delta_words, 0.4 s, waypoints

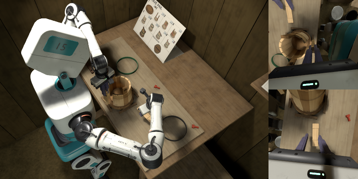R 67 1217 652, -16 95 25, 84 1 54, 45. L -163 1113 724, -1 100 -1, -70 -1 -72, 11. Base. Camera 1299, 0 83 56, 100 0 0

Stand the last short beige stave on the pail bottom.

R right 2 down 13 away 21 tipaway 2 ccw 6 tipleft 1 L right 19 down 26 away 22 tipaway 0 close 11 B500500500
